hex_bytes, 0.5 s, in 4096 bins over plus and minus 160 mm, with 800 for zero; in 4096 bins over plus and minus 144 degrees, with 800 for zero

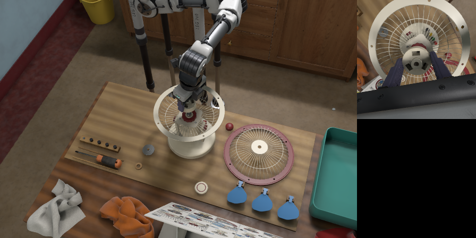R -57 1050 777, -13 99 11, 67 0 74, 54. Base. Camera 1297, -7 83 56, 100 8 0

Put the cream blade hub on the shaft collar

80080384C800800800862800800800
